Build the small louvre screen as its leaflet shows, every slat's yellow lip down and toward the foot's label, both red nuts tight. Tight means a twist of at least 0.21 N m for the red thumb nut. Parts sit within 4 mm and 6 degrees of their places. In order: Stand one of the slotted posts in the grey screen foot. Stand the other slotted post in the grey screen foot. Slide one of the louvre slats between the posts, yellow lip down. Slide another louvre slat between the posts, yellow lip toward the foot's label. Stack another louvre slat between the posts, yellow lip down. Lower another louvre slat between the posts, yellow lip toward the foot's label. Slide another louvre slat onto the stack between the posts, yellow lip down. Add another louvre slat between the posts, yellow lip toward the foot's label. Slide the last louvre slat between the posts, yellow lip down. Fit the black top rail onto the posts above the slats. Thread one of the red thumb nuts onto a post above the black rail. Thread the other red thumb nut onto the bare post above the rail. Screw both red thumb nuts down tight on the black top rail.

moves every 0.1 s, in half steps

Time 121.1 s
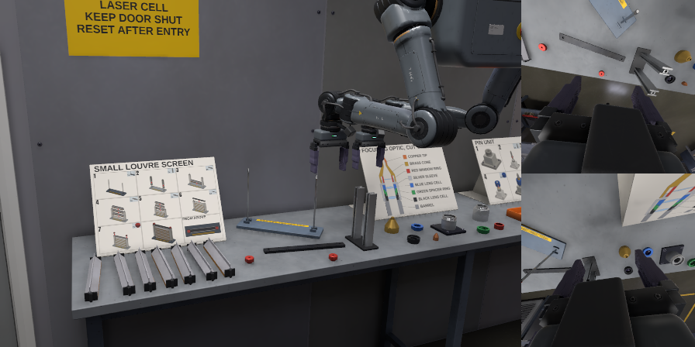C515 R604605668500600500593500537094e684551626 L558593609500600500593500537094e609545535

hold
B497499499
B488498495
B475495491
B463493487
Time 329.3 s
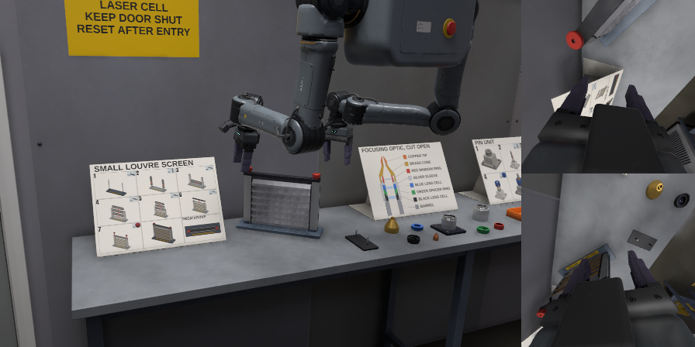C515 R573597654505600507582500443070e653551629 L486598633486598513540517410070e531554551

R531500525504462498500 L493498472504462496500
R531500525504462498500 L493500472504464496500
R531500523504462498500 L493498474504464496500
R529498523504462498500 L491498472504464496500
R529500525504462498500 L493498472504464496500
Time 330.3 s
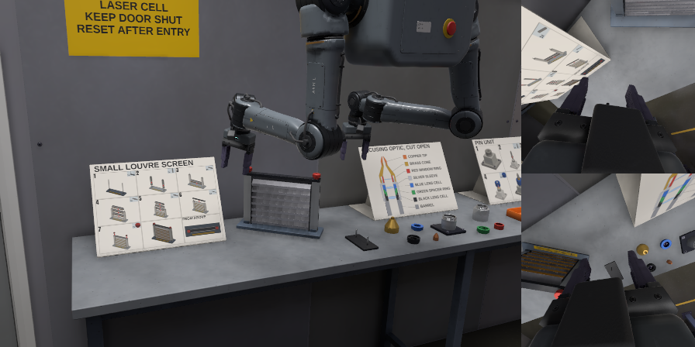C515 R589596666499599515600500510070e665551614 L482597618487599511588517456070e541555542

R520500514504474500500 L493500468506466496500
R514500510504484500500 L495498470506470496500
R508500508502492500500 L495498478504476496500
R504500504500496500500 L496500486502484496500
R500500500 L498500492502492498500
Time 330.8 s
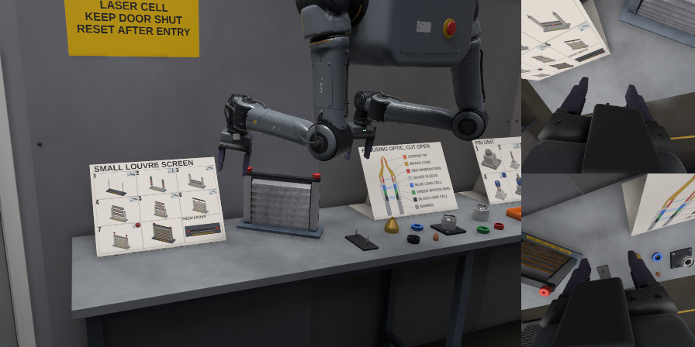C515 R593596669495599517596500528070e665552607 L481596610488599512598514485070e547554539

hold
hold
hold
hold
hold
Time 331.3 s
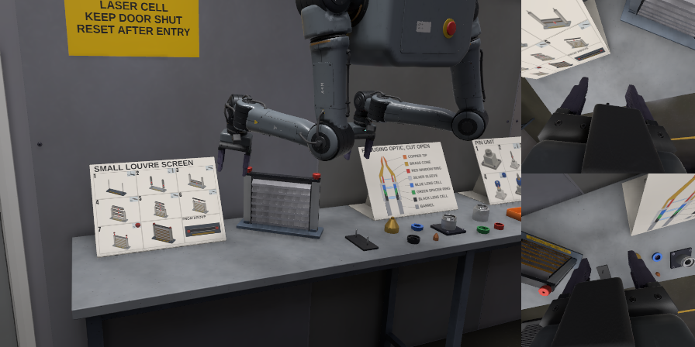C515 R593596669495599517596500528070e665552607 L481596610488598513598514486070e547554539

hold
hold
hold
hold
hold
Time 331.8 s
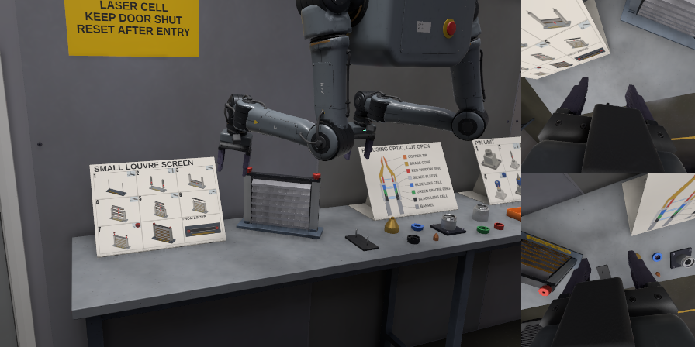C515 R593596669495599517596500528070e665552607 L481596610488598513598514486070e547554539

done
